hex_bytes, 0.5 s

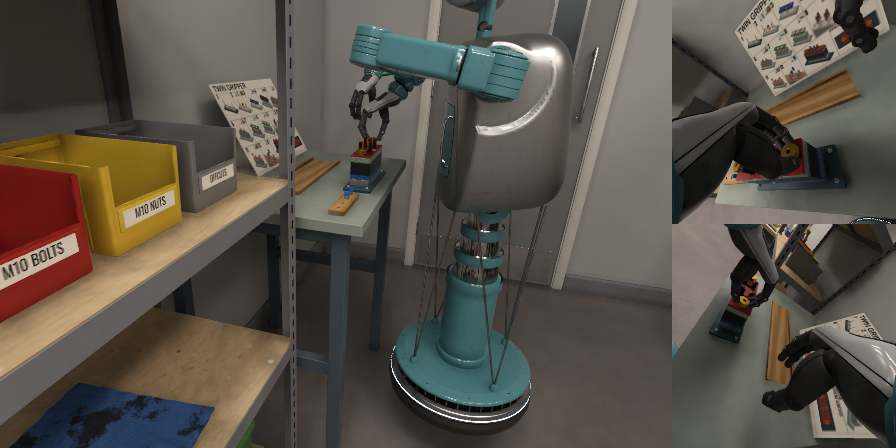R 102 195 1500, 0 100 -1, -67 -1 -74, 52, tips 15 13 125, 24 80 125, 7 80 125. L 124 235 1311, 0 100 0, 99 0 16, 19, tips 16 -30 124, 23 -64 125, 6 -65 125. Base. Camera 1210, 1 37 93, 100 -3 0

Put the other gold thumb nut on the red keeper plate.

80080080080080080073E8008008008008008008008008007F58078278068009A0F3D800800800800800800800800800800800800
